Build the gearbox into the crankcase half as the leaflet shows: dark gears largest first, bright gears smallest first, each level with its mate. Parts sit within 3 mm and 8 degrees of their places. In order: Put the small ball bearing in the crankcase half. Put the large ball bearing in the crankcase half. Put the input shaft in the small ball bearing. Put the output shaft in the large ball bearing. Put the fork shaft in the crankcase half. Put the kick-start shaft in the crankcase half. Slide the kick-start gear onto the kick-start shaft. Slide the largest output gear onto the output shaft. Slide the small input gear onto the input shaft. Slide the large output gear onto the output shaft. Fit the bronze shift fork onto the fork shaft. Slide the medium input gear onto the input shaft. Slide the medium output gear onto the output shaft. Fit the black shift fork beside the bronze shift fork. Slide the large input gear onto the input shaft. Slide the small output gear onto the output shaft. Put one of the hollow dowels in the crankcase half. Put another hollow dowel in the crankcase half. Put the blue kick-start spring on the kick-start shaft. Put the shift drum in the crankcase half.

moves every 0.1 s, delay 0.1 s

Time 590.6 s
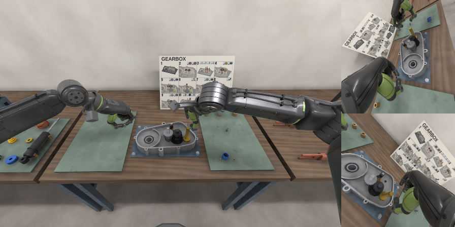C543 R521605347502600496477504597022t516521606i517573608m506544574r490540566l479539559e597558302 L452607344500600500419500441000t517465606i519444608m506456568r490459560l479459555e379564278 E500543

R540505508500493501500t500499501i500499500m501500500
R540509511500493501500t500501500i500497500m500500498r500501498l500501498
R538513512500492500500t500501500i499500500m499500500r500500499l500501500
R538514512500492500500t500503499i500498499m500500499r500500499l500501500
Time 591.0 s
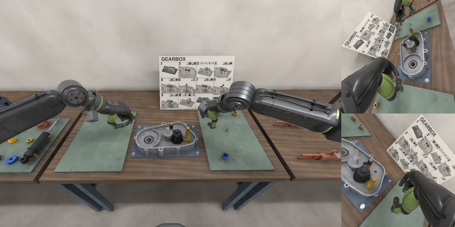C543 R538609352502600496467504594020t516522606i517570607m506544573r490541565l479539558e610560291 L452607344500600500419500441000t517465606i519444608m506456568r490459560l479459555e379564278 E500543

R538514512501492500500t501504500i500497500m500500501r500500501l500500501
R538514512501492500500t500501500i500499500e513502484
R536515512500492501500t500503500i500497500m500500498r500500498l500500498
R534515512500493501500t500503500i500497500m500500501r500500501l500500501
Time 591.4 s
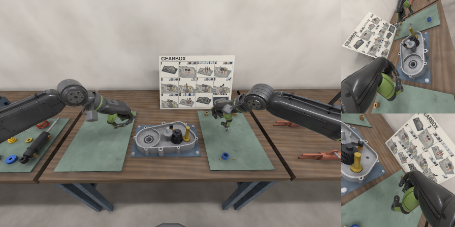C543 R555615357502600497455504589016t517525606i517569607m506544574r490541566l479539559e617561283 L452607344500600499419500441000t517465606i519444608m506456568r490459560l479459555e379564278 E500543

R531520511500494500500t501501500i500500501m500500501
R526525508t500501500i500498500m500500501r500500501l501500500
R518524505501499500500t500501500i500499500l501500500
R511521502i500497499
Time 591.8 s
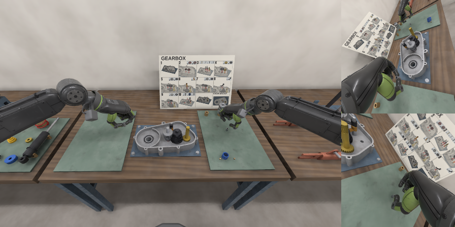C543 R570626361502600496450504586013t517527606i517566608m506543574r490541566l479539559e621565278 L454607343500600500419500442000t517465606i519444608m506456568r490459560l479459555e381565278 E500543

R506516500t501500500i500500501m500500501
R503511499t500502500i500498500m500500499
R501504500t500501500i500500501m500500501
hold
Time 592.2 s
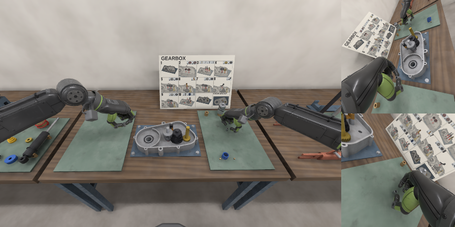C543 R572632361502600497449503586011t517528606i517565608m506543573r490540566l479539559e621568278 L454607343500600500419500442000t517465606i519444608m506456568r490459560l479459555e381565278 E500543

R500499499i500501500m500500501
hold
hold
hold
R499498499
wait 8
R498502499
R498505499 Lt500497498r500500501
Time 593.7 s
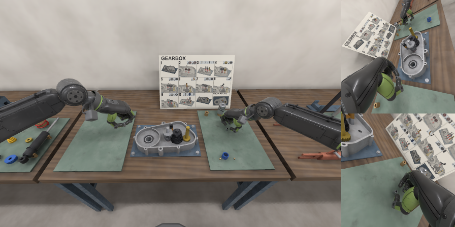C543 R572632361502600497449503586011t517529606i517566608m506543574r490540566l479539559e621568278 L454607343500600500419500442000t517465606i519444608m506456568r490459560l479459555e381565278 E500543

R499505499
R499504499
R499504499
R500504499
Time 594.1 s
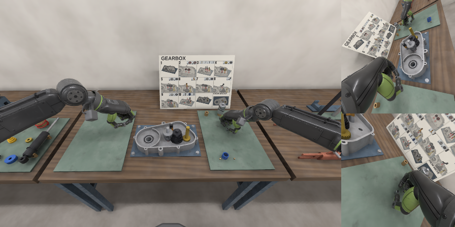C543 R572635361502600497449503586011t517529606i517566608m506543574r490540566l479539559e620569278 L454607343500600499419500442000t517465606i519444608m506456568r490459561l479459555e381565278 E500543

R500503499e498498502
R500501499
hold
hold
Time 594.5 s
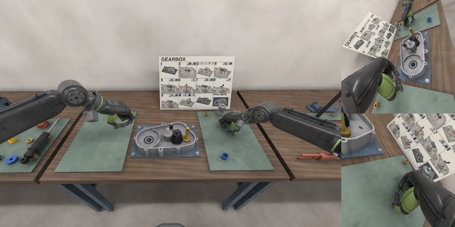C543 R570636363502600497449503586011t517529606i517566608m506543574r490540566l479539559e618569280 L452607344500600500419500441000t517465606i519444608m506456568r490459561l479459555e379564278 E500543

Rt500505500i500495500
hold
Ri501495500
Ri501495500
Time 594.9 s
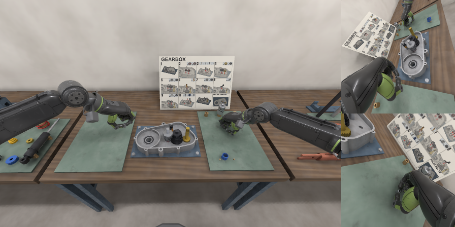C543 R570637363502600497449503586006t517532606i518562608m506543574r490540566l479539559e618569280 L452608344500600499419500441000t517465606i519444608m506456568r490459561l479459555e379564278 E500543

Ri501495500
Rt500501500i500495500
Rt500503500i500495499
Rt501502500i500499499
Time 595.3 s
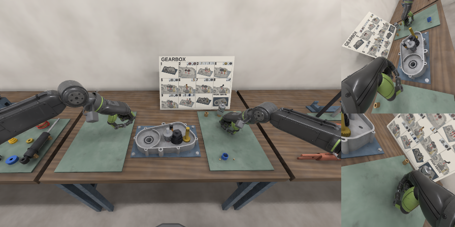C543 R570637363502600497449503586001t517534606i519557608m506543574r490540566l479539559e618569280 L452608344500600500419500441000t517465606i519444608m506456568r490459561l479459555e379564278 E500543

Rt501501499i501498498m500500499
Ri501497498m500500497r500500497l500500498
Rt500502499
Ri500497499m500500497r500500497l500500497 Lt501498500
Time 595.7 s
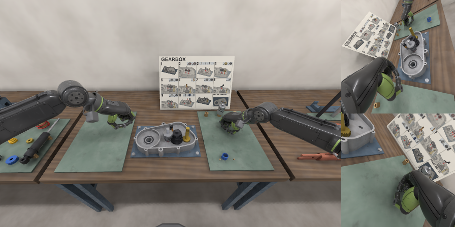C543 R570637363502600497449503586000t518534606i519556608m506543573r490541565l479539559e618569280 L452608344500600500419500441000t517465606i519444608m506456568r490459561l479459555e379564278 E500543

Rt500503499m500500497r500500497
Ri500497499m500500497l500500498
Rm500500497r500501498l500501498
Rr500501498
